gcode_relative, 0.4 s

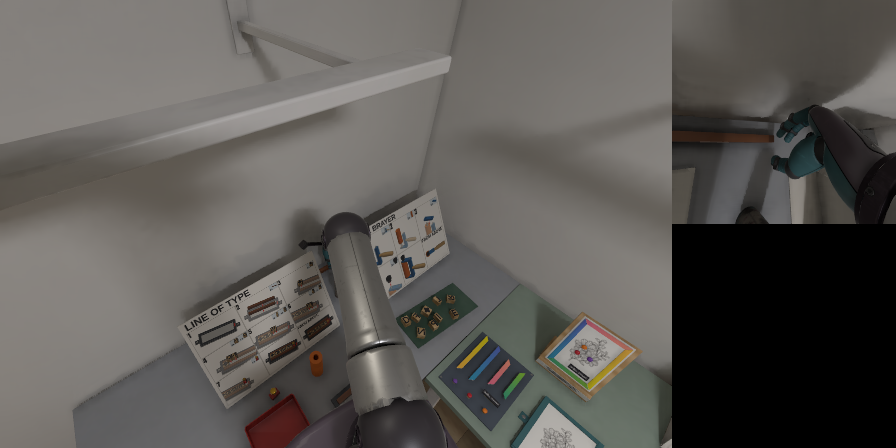R 706 -190 61, -16 1 -99, 93 -32 -15, 29, tips 15 25 125, 24 69 126, 6 69 126, -10 40 66, -21 39 60. Base. Camera 18 116 979, 65 -32 -69, -44 -90 0

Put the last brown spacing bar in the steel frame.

G91 G1 X1.8 Y10.9 Z-9.0 A-0.6 B-3.1 C6.0 S28.9
